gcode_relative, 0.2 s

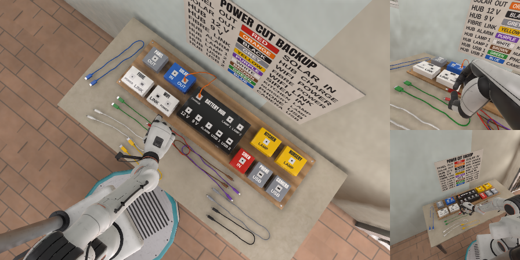R 466 310 96, 1 45 -89, 87 44 23, 0, tips 25 52 155, 27 78 157, 9 64 89, -14 61 79, -31 59 72. Base. Camera 529 49 1277, 7 13 -99, 86 -51 0

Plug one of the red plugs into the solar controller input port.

G91 G1 X9.0 Y-8.4 Z20.3 A0.1 B-3.3 C0.8 S0.0
